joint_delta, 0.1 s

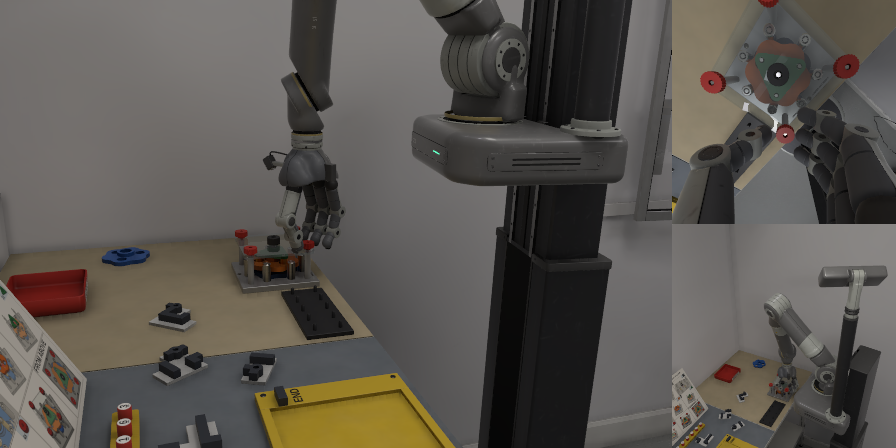R joints -21 37 -41 144 68 28 42, 355 -97 97, 0 0 -100, -73 -68 0, 32, tips 0 -29 176, 30 26 178, 0 26 178, -30 26 178. Torso joints 872. Base. Camera 500 1082 467, -16 -95 -28, -99 16 2

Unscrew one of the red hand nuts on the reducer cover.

R459527454499519543727500t500500500i500500500m500500500r500499500 B500500500
